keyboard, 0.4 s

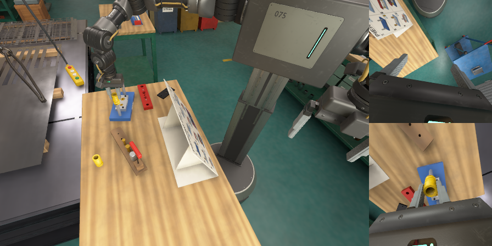R -307 625 698, 0 100 0, -100 0 -7, 30. L 318 309 226, 0 100 0, 88 0 -47, 110. Base. Camera 1635, 5 76 65, 100 -6 0

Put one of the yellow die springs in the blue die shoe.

R> d1 f7 x6
